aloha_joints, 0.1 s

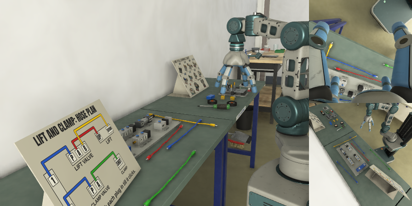R joints 55 -38 -7 97 -18 90 -88, 436 -196 244, 0 0 -100, 0 100 0, 160, tips 0 -93 158, 93 0 158, 0 93 158, -93 0 158. Torso joints 544. Base. Camera -241 937 521, 70 -66 -26, -69 -72 -3
[0.962, -0.669, -0.122, 1.694, -0.321, 1.569, -1.543, 1.00, 0.000, -0.093, 0.158, 0.093, 0.000, 0.158, 0.000, 0.093, 0.158, -0.093, 0.000, 0.158, 0.544, 0.000, 0.000, 0.000]

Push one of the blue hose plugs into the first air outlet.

[0.962, -0.669, -0.122, 1.694, -0.321, 1.569, -1.543, 1.00, 0.000, -0.093, 0.158, 0.093, 0.000, 0.158, 0.000, 0.093, 0.158, -0.093, 0.000, 0.158, 0.544, 0.055, -0.001, -0.019]
